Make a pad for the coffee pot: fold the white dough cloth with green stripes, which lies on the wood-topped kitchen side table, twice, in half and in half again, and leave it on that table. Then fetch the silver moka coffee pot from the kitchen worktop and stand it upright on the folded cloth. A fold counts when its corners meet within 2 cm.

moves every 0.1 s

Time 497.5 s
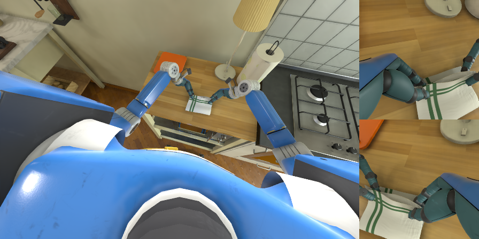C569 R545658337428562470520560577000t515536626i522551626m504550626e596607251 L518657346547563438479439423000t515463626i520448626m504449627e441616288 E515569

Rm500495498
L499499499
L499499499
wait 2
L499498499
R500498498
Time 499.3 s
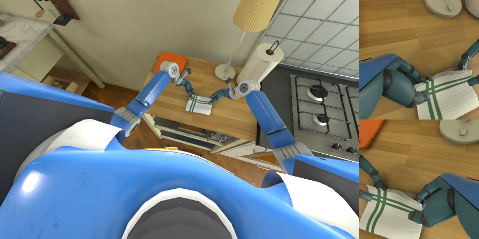C569 R545657337428563471521560577014t515533624i521562626m504561625e596607251 L518657346547563438479440423014t515467624i521437626m504438625e441616289 E515569

hold
R499498498t500497500i500502500m500503500 L499497497t500504500i500498500m500497500
R498496496i500503500 L498496495
R504493498t500496500i500503500m500504500 L496495498
R515490504i500502500 L494493505
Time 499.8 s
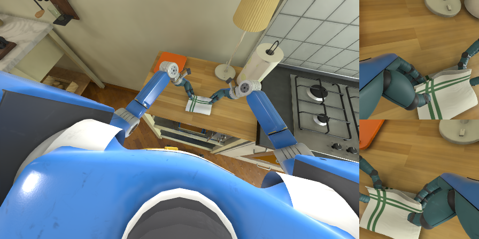C569 R546656337428563471521560577020t515529624i521564625m504565626e597607251 L517656346547563438479440423020t515471624i521436626m504436625e440617288 E515569

R524485508502502500500t500497500i500503500m500502500 L491491512t500501500i500499500m500499500
R529479508505506501500i500502500 L487489517
R529475504509511501500t500497500i500503500m500503500 L484484518503500499500t500502500i500498500m500498500
R525472498512514502500 L482478515507500499500
R521473490514515502500t500494500i500506500m500506500 L480474510510500499500t500504500i500497500m500497500
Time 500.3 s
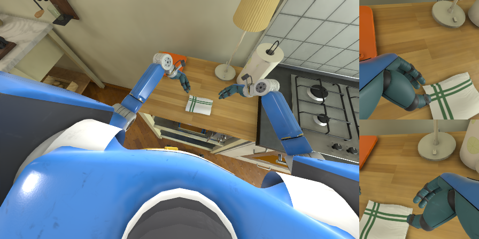C569 R559646340424564491532550580027t515526624i521568625m504568626e603605243 L510649354547566441478444420024t515473624i521434626m504434625e437614291 E515569

R520476483514515502500 L479473503512501499500
R521480478514515501500t500491500i500508500m500508500 L478476494513501499500t500504500i500496500m500496500
R521483476513515501500i500506500 L478479485513501499500
R521484475514515502500t500491500i500509500m500509500 L477484478512500499500t500505500i500495500m500495500
R521484474514515502500 L477486474512501499500
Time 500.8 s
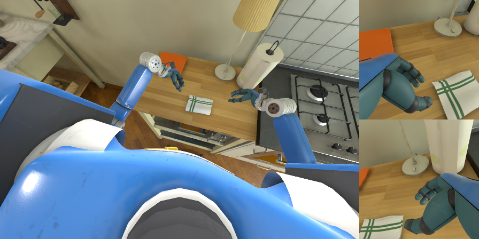C569 R570637331424560526552532579049t515515624i521579626m504579626e604607218 L499640349548576457477463410035t515478624i521428626m504428625e425616283 E515569

R521484474514515502500t501491500i500509500m500509500 L477487472512501499500t500505501i500495500m500495500
R520485474514515502500 L477487472512501499500
R519485475513515502500t500491500i500509500m500509500 L477488472512501498500t501504500i500496500m500496500
R520485475513515502500t500493500 L476488472512501498500m500497500
R520485476514515502500t500491500i500509500m500509500 L477488473511501499500t500505500i500496500m500496500
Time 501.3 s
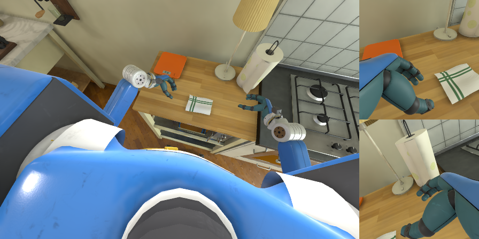C569 R581629320433548557571516569071t515504624i521590626m504590626e594609194 L488634337549583473475484405046t515483624i521423626m504423625e413617264 E515569

R520486475514515502500t500493500 L477488473511501499500
R519485476514515502500t500490500i500509500m500509500 L479488474511501499500t500504500i500496500m500496500
R519485476514515501500t500493500 L480489475511500499500t500503500
R519486477513514501500t500492499i500507499m501508499 L482490478509500499500t500503500i500496500m500497500
R517488479512513501500 L484492481508500499500m500498500
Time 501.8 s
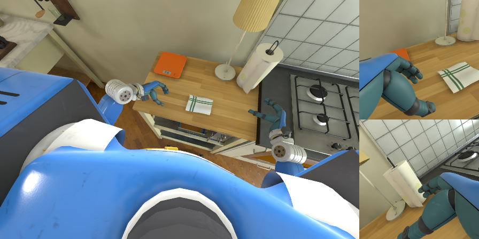C569 R592621310450531581586504551095t515492624i521602625m504602625e577609179 L478629326550586488474502403056t515489625i521418626m504418625e404613244 E515569

R515489482510511502500t500495499i500505499m500506500 L487493484507501499500t500503500m500497500
R511492486508509502500m500504500 L489494487506501500500m500498500
R508494491506506501500 L493496491504501500500
L496498495
R501499499501501500500
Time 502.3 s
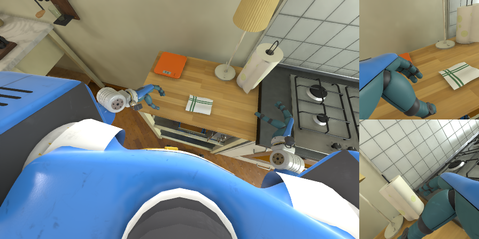C569 R597618305459521589591500542096t515488623i522606624m504606625e568608174 L474627321550586494473509404060t515491625i521416626m504416625e400608233 E515569

hold
hold
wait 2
L500499500
L501500500
hold
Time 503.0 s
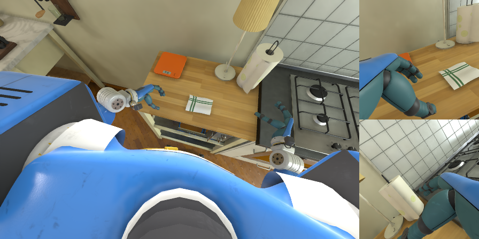C569 R596618305459521589591501541096t515488623i522606624m504606625e567608174 L474628321550586494473509404060t515491625i521416626m504416625e400608233 E515569

hold
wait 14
E495497
E476485
E444466
E410445
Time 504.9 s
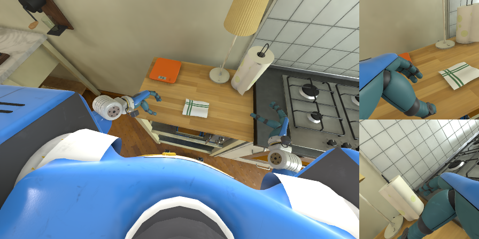C566 R590619312452521585587501549096t515488623i522606624m504606625e572609179 L467629318551586498481509402060t515491625i521416626m504416625e400610223 E511566

E382428
E366418
E366418
E382427
E410445
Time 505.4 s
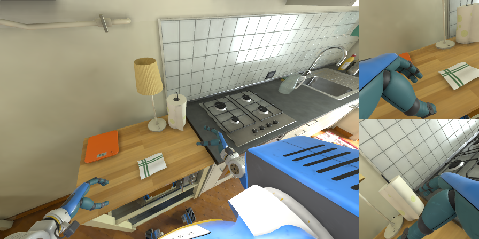C543 R521628345410521538539501592096t515488623i522606624m504606625e589618229 L421637274541586530545509411060t515491625i521416626m504416625e426618159 E473543

E446467
hold
hold
hold
hold
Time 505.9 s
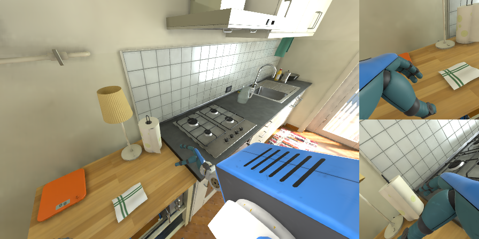C536 R499631346404521520521501598096t515488623i522606624m504606625e587621245 L413640258535586537561509421060t515491625i521416626m504416625e440621146 E462536

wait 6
B500499500
B500495500
L500499500 B500490500
B500483500
B501478500
